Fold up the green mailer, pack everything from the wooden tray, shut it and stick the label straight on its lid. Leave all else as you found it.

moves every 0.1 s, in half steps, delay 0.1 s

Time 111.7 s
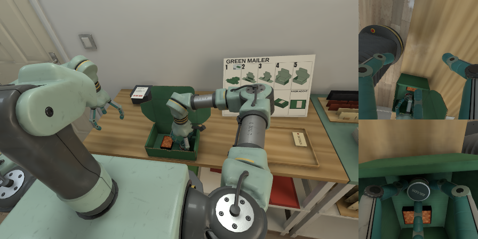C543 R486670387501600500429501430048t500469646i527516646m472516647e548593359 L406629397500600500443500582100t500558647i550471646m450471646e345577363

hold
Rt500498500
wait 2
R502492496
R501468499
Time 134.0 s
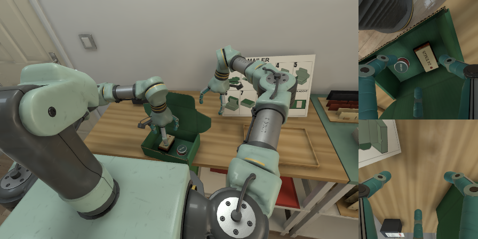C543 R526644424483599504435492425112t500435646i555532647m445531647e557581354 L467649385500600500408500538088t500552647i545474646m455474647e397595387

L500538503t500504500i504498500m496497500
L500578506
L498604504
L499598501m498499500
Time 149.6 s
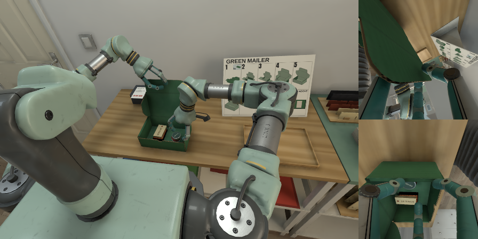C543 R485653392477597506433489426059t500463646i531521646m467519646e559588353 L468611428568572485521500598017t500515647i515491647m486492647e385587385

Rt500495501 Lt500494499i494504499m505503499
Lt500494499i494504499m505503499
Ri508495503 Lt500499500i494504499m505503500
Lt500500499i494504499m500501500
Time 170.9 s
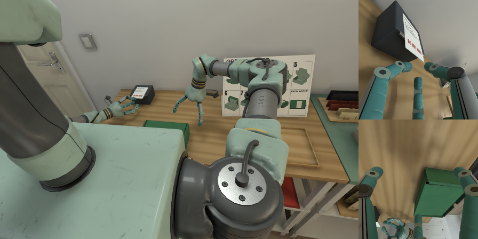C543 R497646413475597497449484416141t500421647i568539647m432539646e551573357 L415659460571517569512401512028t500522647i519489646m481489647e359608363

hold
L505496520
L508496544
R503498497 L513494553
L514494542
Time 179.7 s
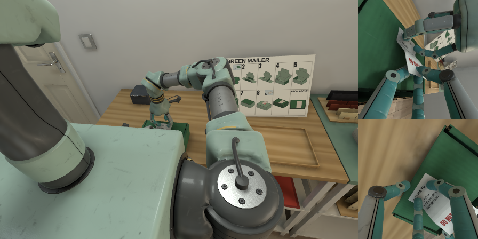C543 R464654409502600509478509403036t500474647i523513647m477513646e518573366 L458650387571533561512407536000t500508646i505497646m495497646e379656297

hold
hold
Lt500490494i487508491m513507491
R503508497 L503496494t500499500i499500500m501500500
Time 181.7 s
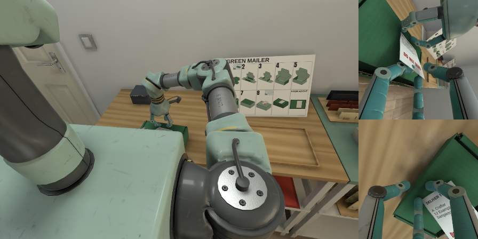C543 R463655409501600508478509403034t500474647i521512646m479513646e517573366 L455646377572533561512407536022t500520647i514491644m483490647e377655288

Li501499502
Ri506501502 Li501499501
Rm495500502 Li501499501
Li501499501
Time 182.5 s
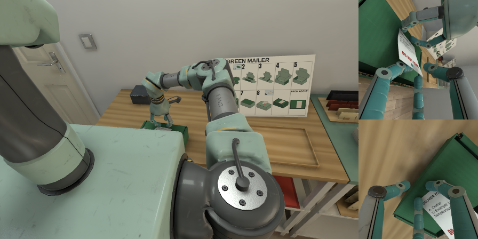C543 R463655409501600509478509403034t500474647i521513646m479513646e517573366 L455646378572533561512407536024t500520647i517490647m483490647e377655288

Ri508501503m493501502
hold
R504498499
R506484497i509502503m493501502 Li500500499
R505468490501504499500m494501501 L504498499
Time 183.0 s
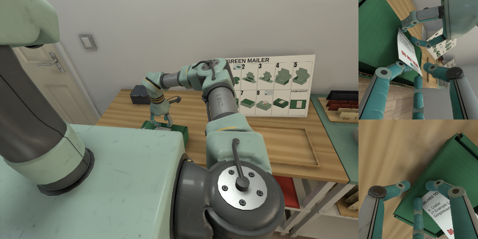C543 R464654409501600509478509403036t500474647i522513647m477513647e517573366 L455646378572533561512407536024t500520647i518490647m483490647e377655288

R504456480500512500500i503501500m501500500 L508498500503498500500
R504458475500514500500i496499498m504500499 L513500502506498500500e531508493
R502474482500510500500i494499498m505499499 L514502503506496500500e540510488
L514504503504496499500e540508488
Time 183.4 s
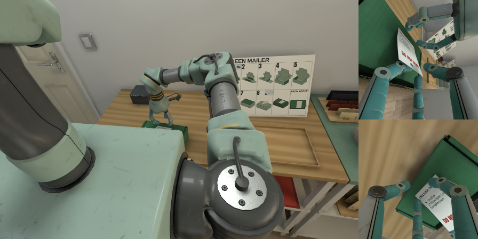C543 R464648407502600509472509404042t500474647i528514648m474514648e520568366 L456646378571532562512407534024t500520647i518490646m483490647e380655287

Ri497500499 L514504506504496499500e534508490
L512506508504496499500e533506492
L514504509507496499500e531506493
R502498496 L511502506i500500501e524504497
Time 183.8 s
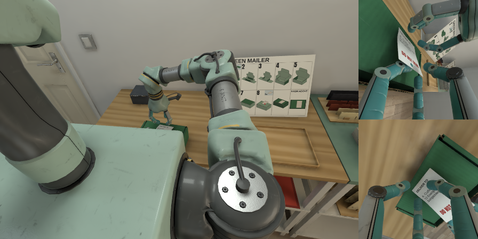C543 R464647406503600509471509405037t500474647i523513647m477513647e520567366 L459648380570530565510406532024t500520647i518490646m483490647e386657284

L507500502
Li499500501
hold
hold
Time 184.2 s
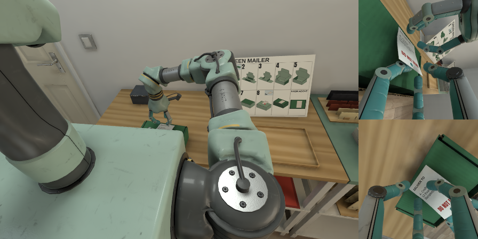C543 R464647406503600509471509405037t500474647i523513646m477513647e520567366 L460648381569528567510405530024t500520647i518490647m483490647e389657283

hold
Li500501499
L502496496
hold
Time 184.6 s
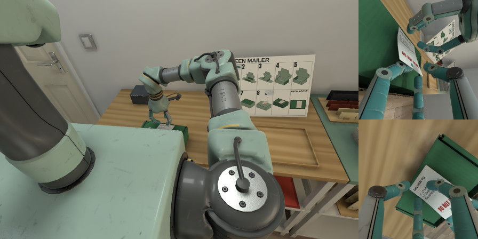C543 R464647406503600508471509405037t500474647i523513646m477513647e520567366 L460648381569528567510405530023t500520647i517490647m483490647e389657283

hold
hold
R500502497503500500500 L499498499503496500500i500499500e522502491
R500506497504500499500 L497498500506494503500e542504478
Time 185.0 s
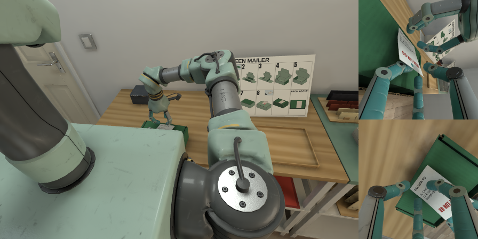C543 R464647406503600509471509405037t500474647i523513646m477513647e520567366 L460648381569528567510405530023t500520647i517491646m483490647e389657283

R499514496504500499500 L496498498507492505500e552502471
R499518496504500499500 L496498498507494505500i501500500e549500474
R499522496
R500524497503500500500
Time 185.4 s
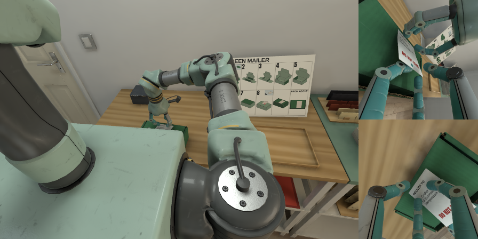C543 R464651406503599511471512405037t500474647i523513646m477513647e520569366 L459648381566527571511404527024t500520647i517490646m483490647e397657278

R500524497 L500498500500498500500
R500520497
R501516499
R501516499m500501500
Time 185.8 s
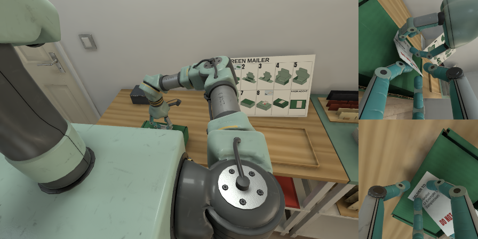C543 R464654406503599512471512405036t500474647i523513646m477512647e519572366 L459648381565527571510404527024t500520647i518490646m483490647e399657277

R503516500 L501498499
R503516500i499501501
Li499501500
Ri499501502m500502501
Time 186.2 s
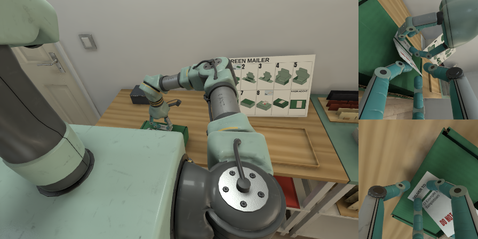C543 R463655406503599512471512405036t500474647i523513645m478512646e519572366 L459648381565527571510404526025t500520647i518490647m483490647e399657277

Li498500500
Rm499502502 Li498500500
hold
Ri499501503m500503502
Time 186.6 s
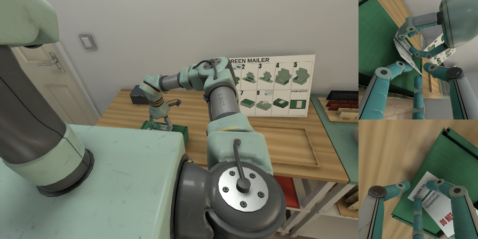C543 R463654406503599511471512405036t500474647i523513646m477512646e519572366 L459648381565527571510404526024t500520647i518490647m483490647e399657277

L501500501
Rm499503502
Ri499502502 Li498500499
L500498500i499500500
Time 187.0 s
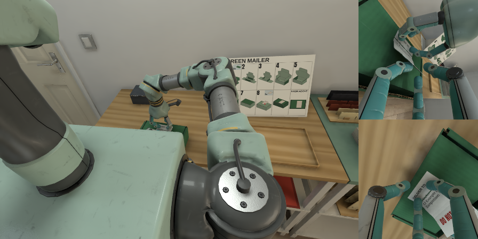C543 R464654406503599511471512405036t500474647i523513647m477512647e519572366 L459648381565527571510404526024t500520647i518490647m483490647e400657277

hold
Rm499504502
Rm499504501 L500498497
L498496491
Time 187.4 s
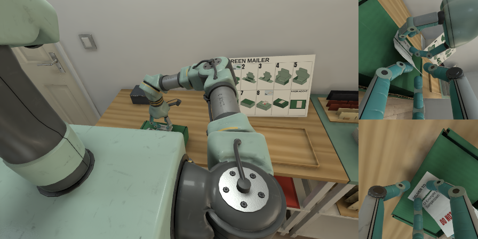C543 R464654406503599511471512405036t500474647i523513647m477513647e519572366 L459648381565527571510404526024t500520647i517490647m483490647e399657277

L496496487
L496496484
L498496486
L496496487
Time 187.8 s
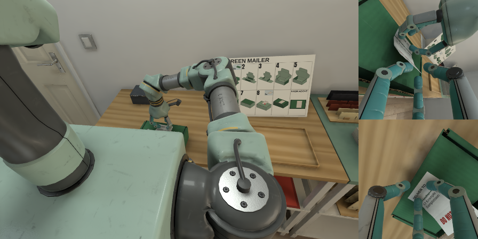C543 R464654406503599511471512405036t500474647i522513647m477513647e519572366 L458648379565527571511404527024t500520647i517490647m483490647e399657275

L495496488
Ri500501501m500504501 L495496488
L495496488
L495496488
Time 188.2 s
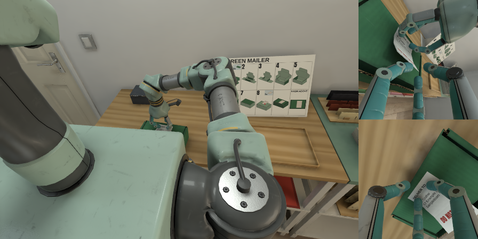C543 R464654406503599511471512405036t500474647i522513647m477513646e519572366 L457647377565527571510404526024t500520647i517490647m483490647e398656273

Ri500501502 L496496490
hold
hold
hold
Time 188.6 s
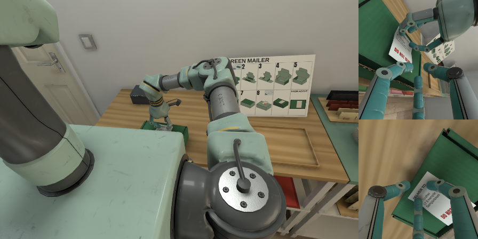C543 R464654406503599511471512405036t500474647i523513646m477513646e519572366 L457647375565527571510404526024t500520647i517490647m483490647e397656271

R502502496500500500500 L473486495503500500500t500503500i503499500m498499500
R503486492499500501500 L441472492506502497500t500504500i503498500m497498500
R499476479494500503500 L412460496509506498500t500511500i510495500m491495500
R494470464493500504500i501501500m500500501 L399454506509510498500t500503500i503498500m497498500
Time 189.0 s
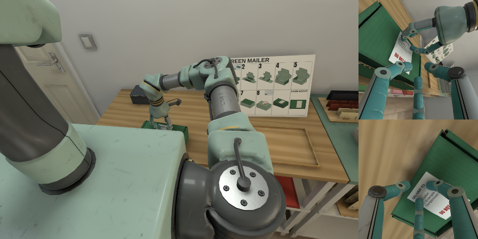C543 R464653405503599510471510405037t500474647i522514648m477516647e519572366 L450644375566525571510404525029t500523647i519489647m481489647e392655271

R491482457493500501500i500499499m500497500 L387448519510514496500t500509500i508495500m492495500
R490498460494500503500m500497499 L381446527510518496500t500502500i503498500m497498500
R494516476i500499499 L379448537509520498500t500511500i510495500m490494500e345428556
R498526489m500499499 L382454540507520496500t500502500i503499500m497499500e370426551
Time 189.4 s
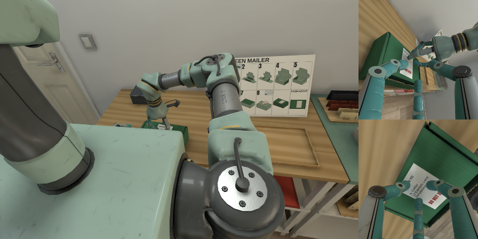C543 R462651398501600506471506405036t500474647i522513647m477514647e521569366 L428635379573520566510402518045t500531647i526485647m474485647e364647277

R500528497 L385460540507520496500t500509500i508495500m491495500e403436545
R503522497 L392464536506518495500t500514500i513492500m487493500e433450540
R503514497 L428472522506512495500t500523500i520488500m480489500e465472527
R503510497 L470484509t500523499i521488499m479488499e488490514
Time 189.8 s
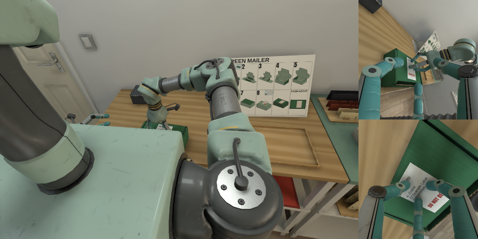C543 R461655398501600505470505405035t500474647i522512646m478513646e521572366 L407628386581516557510401513071t500544647i537478647m463478647e344635286

R502496496i501501501 L497496500501502499500e500502506
R500480492
R495470477499500499500m500500501 Lt500502500m497498500
R490466463497500500500
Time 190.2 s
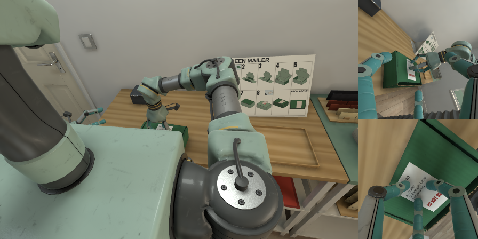C543 R461654397501600505470505405036t500474647i523513647m477513646e521572366 L405627387582514556509401511110t500563646i554468647m445469646e342633287

R486482453
R489500456
R493518471
R498528486
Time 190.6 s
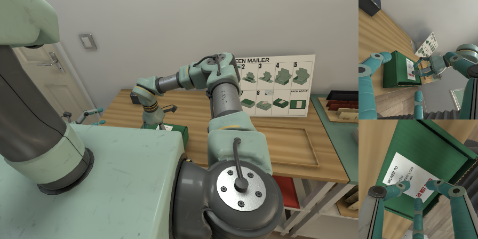C543 R459651389501600504470504405036t500474647i523513647m477513647e521569366 L405627387582514556509401511111t500563646i555468646m444468647e342633287

R500528494
R499524496
hold
hold
